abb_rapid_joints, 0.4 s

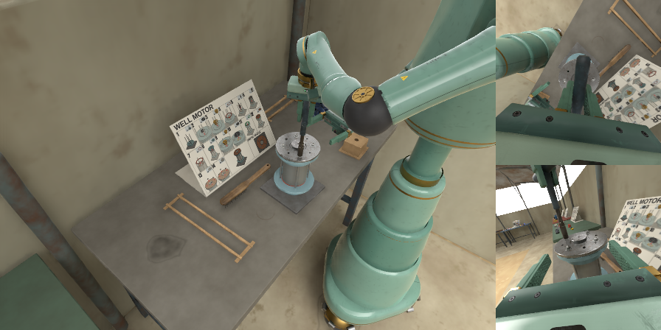R joints -6 11 -29 62 -40 48 -165, 346 -47 235, 67 74 -3, 74 -67 0, 110. L joints 58 23 -79 95 96 -110 12, 402 76 375, 0 0 -100, 100 -5 0, 19. Torso joints 669. Base. Camera 374 871 952, 18 -69 -70, -97 -24 -1
T_ROB_R: MoveAbsJ [-5.6,11.2,-29.5,62.4,-39.7,48.4,-165.4], vmax, fine, tool0;
T_ROB_R: g_MoveTo 109.9;
T_ROB_L: MoveAbsJ [58.1,22.7,-79.2,94.9,96.0,-109.7,12.0], vmax, fine, tool0;
T_ROB_L: g_MoveTo 19.2;
Set_torso [669.4];
Set_base [0.0,0.0,0.0];

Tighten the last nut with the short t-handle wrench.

T_ROB_R: g_MoveTo 110.0;
T_ROB_L: MoveAbsJ [57.8,22.8,-79.0,95.0,95.8,-109.8,4.1], vmax, fine, tool0;
T_ROB_L: g_MoveTo 0.4;
